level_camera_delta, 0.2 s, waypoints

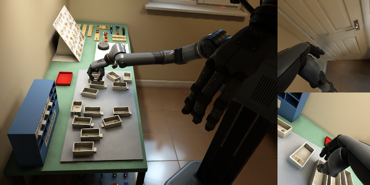R -174 720 1039, -10 99 1, -99 -10 5, 20, tips 17 28 124, 25 65 125, 6 66 125, -13 40 67. L 160 232 303, 0 100 0, 75 0 66, 96, tips 17 13 122, 29 -106 123, 6 -107 125, -18 -107 121. Camera 812, 6 61 79, 99 -11 0

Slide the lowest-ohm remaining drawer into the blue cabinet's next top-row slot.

R511511550500488500501t500500500i500500500m500500501r500501500 L500500500
